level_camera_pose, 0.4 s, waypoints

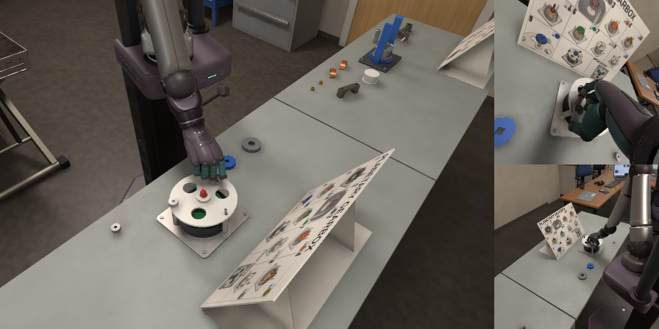R -47 653 603, 0 100 0, 56 -1 -83, 8, tips 17 31 107, 19 63 109, 6 45 70, -10 42 62, -22 41 56. Base. Camera 1518, 5 71 70, 100 -7 0
R488663401500600500556499417008t500500500i500500500m500500500r500500500l500500500 B500500500

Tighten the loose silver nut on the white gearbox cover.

R488663401500600500556500417013t499497499i500505499
